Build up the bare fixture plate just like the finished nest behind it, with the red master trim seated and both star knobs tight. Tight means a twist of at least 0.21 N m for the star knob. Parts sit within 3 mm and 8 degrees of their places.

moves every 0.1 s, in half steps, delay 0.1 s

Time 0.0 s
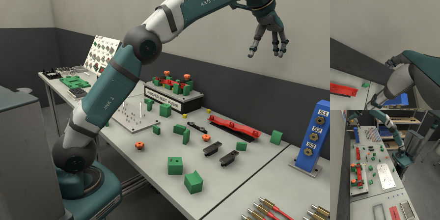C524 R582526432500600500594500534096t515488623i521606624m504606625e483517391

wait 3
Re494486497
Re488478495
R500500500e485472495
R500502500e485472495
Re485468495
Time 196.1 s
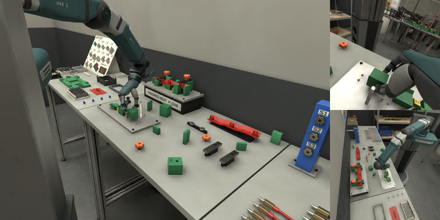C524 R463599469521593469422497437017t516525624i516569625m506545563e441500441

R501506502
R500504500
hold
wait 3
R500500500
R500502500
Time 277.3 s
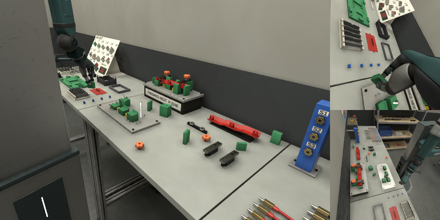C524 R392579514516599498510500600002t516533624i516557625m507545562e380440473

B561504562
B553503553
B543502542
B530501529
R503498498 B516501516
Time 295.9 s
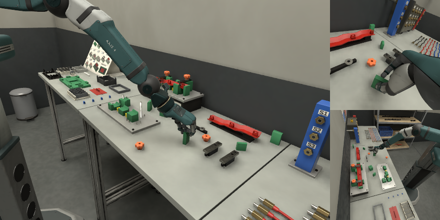C524 R521600426518593531586500449005t515531624i516560625m507543574e421491427

Rt500504500i501495500
Rt500502499i500497499
Rt500508497i501492497m500500498
Rt501513495i502488495m500500497
Rt501515495i502487495m500500497
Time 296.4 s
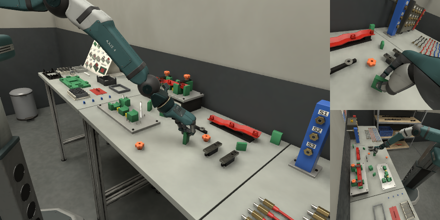C524 R521600426518593531586500449002t515533624i516557625m507544573e421491427

Rm500500497
Rt502514496m500500497
Ri502487495m500500497
Rm500500497
hold
Rm500500497
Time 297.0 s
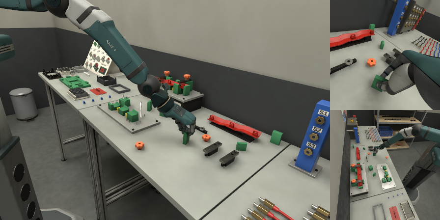C524 R521600426518593531586500449002t515534624i516557625m507544567e421491427

R501496502
R501488502m500500497
R500470500
R497450499
R489426502m500501498
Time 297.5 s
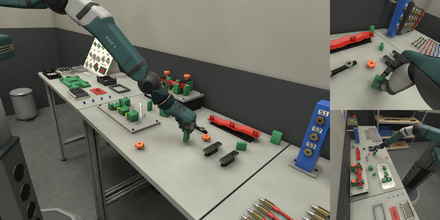C524 R521595426519593531586500449002t515534624i516557625m507544564e421486427

R477416509
R452426521500498500500
R427446533500496500500
R411464538500494500500
R406470541500494500500
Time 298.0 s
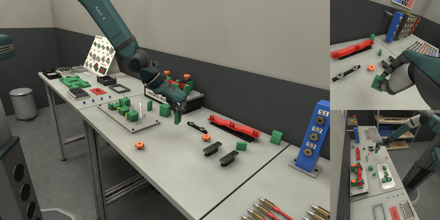C524 R507579431519593532587499451002t515534624i516557625m507545563e416462429

R407474542498492501500
R409476546498492501500
R412478551500490500500
R414482559500490500500
R423490570500486500500
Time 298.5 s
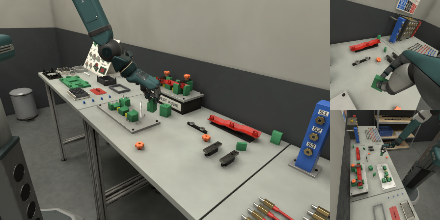C524 R484572443517593533590498457002t515534624i516557625m507545563e408447435

R434498577501484502500
R444502588501482502500
R447504593500480500500
R447506597500478500500
R448506594500478500500
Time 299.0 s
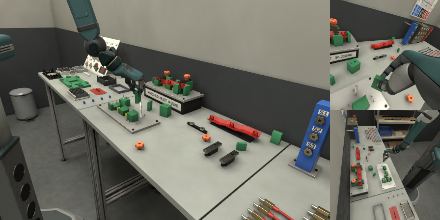C524 R469573464512593535596498472002t515534624i516557625m507545563e404443445

R453504587500480500500
R459502577500484500500
R467500558503488501500
R477500541503492501500
R487500521500496500500
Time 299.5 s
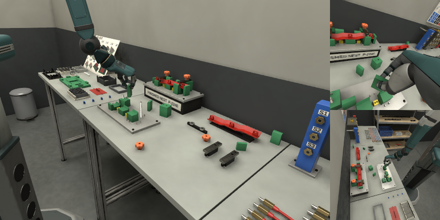C524 R459573480508593536599498485002t515534624i516557625m507545563e402442454

hold
hold
R501500502500500500500
hold
B498500506
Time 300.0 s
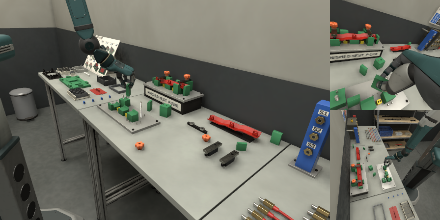C524 R458574481507593536599498486002t515534624i516557625m507545563e402442455

B494500517
B490500530
R497498499 B486499542
B482499554
R498500501 B479499563
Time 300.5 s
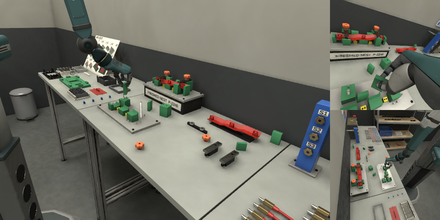C524 R451573489503593537600498498002t515534624i516557625m507545563e398442457

R500500500 B476498570
B474498577
B472498582
R500500500500500500500 B472498583
B471498584
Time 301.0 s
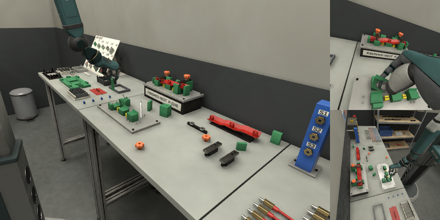C524 R429574505492593536596498527002t515534624i516557625m507545563e389442458

B472498582
B473498578
B476498573
B478498565
B481499555
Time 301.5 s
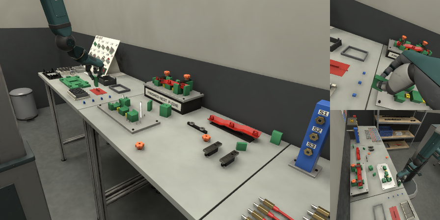C524 R409574513483593533587498549002t515534624i516557625m507545563e380442458

R500500500 B485499544
B489499533
R500500500 B493499520
B496499507
R502500499t503514496 B493499501
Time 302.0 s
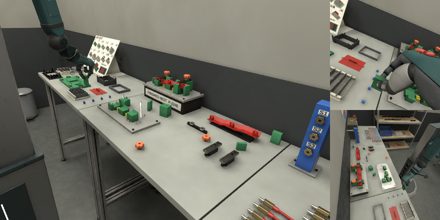C524 R400574515480593531581498558002t515534624i516557625m507545563e377442457

B484499500
B472499501
B461499500
B451500500
B443500500
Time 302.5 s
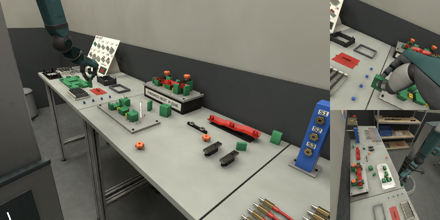C524 R413574503480593531581498559002t516534624i516557625m507545563e388442447

B437500502
B432499504
B430499505
B430500504
B431500502
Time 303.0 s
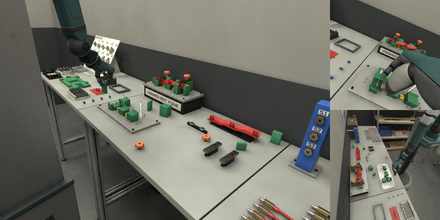C524 R435574484480593531580498560002t516534624i516557625m507545563e413442425

B434500504
B439500505
B446500504
B456500503
B466500502
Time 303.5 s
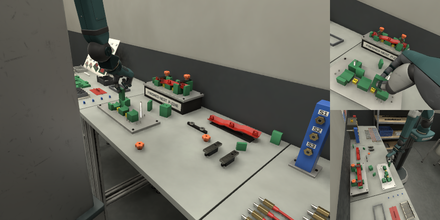C524 R457574465479593531579498561002t516534624i516557625m507545563e435442407

B477500501
B488500501
hold
hold
hold
